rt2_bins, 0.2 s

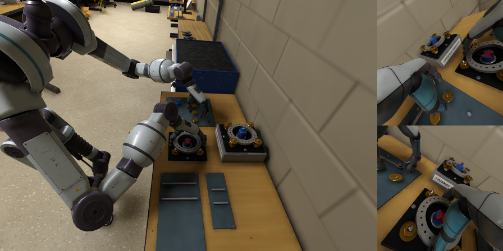R 636 -33 836, -1 4 -100, 100 0 -1, 119, tips 21 -26 145, 30 140 148, 6 138 151. L 694 171 877, 0 0 -100, -87 50 0, 56, tips 21 -20 153, 34 -96 155, 9 -96 154. Base. Camera 548 -707 1554, 9 74 -66, 100 -5 8

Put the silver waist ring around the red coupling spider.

0 128 128 128 128 128 128 0 129 124 126 128 134 126 128 133 126 128 128 122 128 128 128 136 128 128 128 128 128 128 128 128 128 128 128 128
